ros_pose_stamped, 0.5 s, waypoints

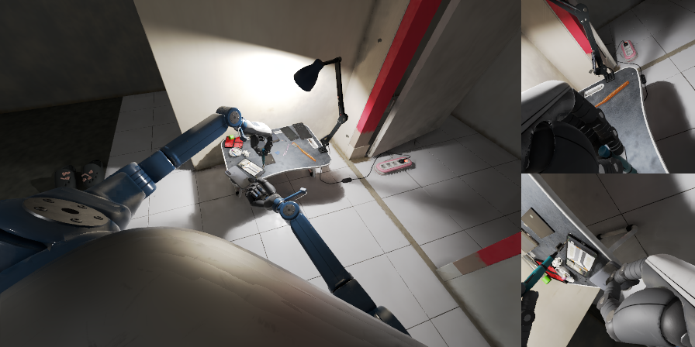R 653 372 364, 31 87 38, 13 35 -93, 0, tips 46 111 135, 41 156 173, 7 57 91, -14 54 83, -31 53 78. L 798 390 383, 2 -8 -100, -84 53 -6, 2, tips 21 -56 176, 34 -79 177, 8 -79 177, -14 -61 79, -32 -60 72. Camera 123 39 1116, 57 30 -76, 47 -88 0
right_pose: {position: {x: 0.6534, y: 0.3725, z: 0.3641}, orientation: {x: -0.550, y: 0.096, z: -0.143, w: 0.817}}
right_gripper: {position: 0.0000}
right_thumb: {thumb_x: 0.0464, thumb_y: 0.1108, thumb_z: 0.1345}
right_index: {index_x: 0.0409, index_y: 0.1561, index_z: 0.1728}
right_middle: {middle_x: 0.0075, middle_y: 0.0573, middle_z: 0.0905}
right_ring: {ring_x: -0.0140, ring_y: 0.0536, ring_z: 0.0833}
right_little: {little_x: -0.0312, little_y: 0.0528, little_z: 0.0776}
left_pose: {position: {x: 0.7983, y: 0.3900, z: 0.3833}, orientation: {x: 0.481, y: -0.876, z: 0.042, w: 0.011}}
left_gripper: {position: 0.0016}
left_thumb: {thumb_x: 0.0212, thumb_y: -0.0560, thumb_z: 0.1762}
left_index: {index_x: 0.0337, index_y: -0.0786, index_z: 0.1773}
left_middle: {middle_x: 0.0081, middle_y: -0.0792, middle_z: 0.1766}
left_ring: {ring_x: -0.0142, ring_y: -0.0613, ring_z: 0.0794}
left_little: {little_x: -0.0315, little_y: -0.0598, little_z: 0.0723}

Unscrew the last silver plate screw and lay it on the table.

right_pose: {position: {x: 0.6534, y: 0.3733, z: 0.3634}, orientation: {x: -0.552, y: 0.099, z: -0.141, w: 0.816}}
right_thumb: {thumb_x: 0.0463, thumb_y: 0.1117, thumb_z: 0.1347}
right_index: {index_x: 0.0409, index_y: 0.1565, index_z: 0.1723}
right_middle: {middle_x: 0.0075, middle_y: 0.0573, middle_z: 0.0904}
right_ring: {ring_x: -0.0141, ring_y: 0.0537, ring_z: 0.0832}
right_little: {little_x: -0.0309, little_y: 0.0529, little_z: 0.0774}
left_pose: {position: {x: 0.7937, y: 0.3881, z: 0.3802}, orientation: {x: 0.697, y: -0.715, z: 0.040, w: -0.001}}
left_gripper: {position: 0.0000}
left_thumb: {thumb_x: 0.0241, thumb_y: -0.0680, thumb_z: 0.1723}
left_index: {index_x: 0.0318, index_y: -0.0709, index_z: 0.1745}
left_middle: {middle_x: 0.0080, middle_y: -0.0737, middle_z: 0.1743}
left_ring: {ring_x: -0.0144, ring_y: -0.0615, ring_z: 0.0791}
left_little: {little_x: -0.0310, little_y: -0.0599, little_z: 0.0724}
